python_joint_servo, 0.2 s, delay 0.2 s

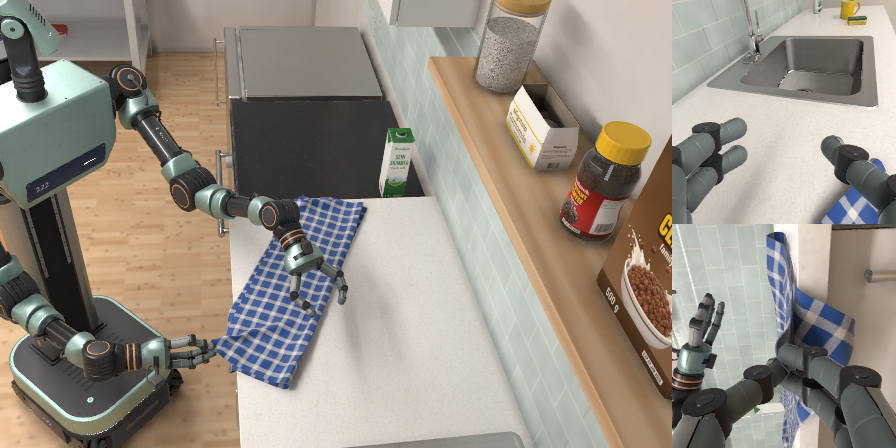R joints 18 2 82 79 -53 105, 662 -71 930, 63 77 -7, -4 -6 -100, 0, tips 0 -6 146, 12 4 146, -12 4 148. L joints 52 -5 62 20 -50 58, 846 113 1064, 86 -34 -37, -42 -89 -15, 56, tips 0 37 145, 12 -36 147, -12 -36 147. Torso joints 672. Camera 1348 -702 2194, -38 62 -68, 80 59 9
right.servo_j([0.306, 0.037, 1.434, 1.386, -0.921, 1.836])
right.gripper.move(0.000)
right.move_thumb(0.000, -0.006, 0.146)
right.move_index(0.012, 0.004, 0.146)
right.move_middle(-0.012, 0.004, 0.148)
left.servo_j([0.916, -0.089, 1.082, 0.347, -0.870, 1.010])
left.gripper.move(0.056)
left.move_thumb(0.000, 0.037, 0.145)
left.move_index(0.012, -0.036, 0.147)
left.move_middle(-0.012, -0.036, 0.147)
torso.move(0.672)

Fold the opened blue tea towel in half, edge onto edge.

right.move_thumb(0.000, 0.013, 0.135)
right.move_index(0.012, -0.009, 0.139)
right.move_middle(-0.012, -0.013, 0.139)
left.servo_j([0.888, -0.095, 1.100, 0.406, -0.912, 0.911])
left.gripper.move(0.049)
left.move_thumb(0.000, 0.034, 0.145)
left.move_index(0.012, -0.033, 0.147)
left.move_middle(-0.012, -0.033, 0.147)
